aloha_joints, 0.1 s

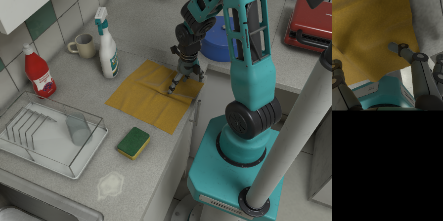R joints 33 18 140 0 22 85, 273 -163 29, 0 0 -100, -47 -88 0, 106, tips 0 -78 112, 19 8 123, 0 78 115, -19 55 124. Camera 47 579 833, 24 -58 -78, -92 -39 0
[0.577, 0.315, 2.449, -0.004, 0.381, 1.481, 1.00, 0.000, -0.078, 0.112, 0.019, 0.008, 0.123, 0.000, 0.078, 0.115, -0.019, 0.055, 0.124]

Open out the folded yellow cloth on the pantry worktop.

[0.577, 0.324, 2.452, -0.004, 0.369, 1.481, 1.00, 0.000, -0.079, 0.112, 0.019, 0.008, 0.123, 0.000, 0.078, 0.115, -0.019, 0.055, 0.123]
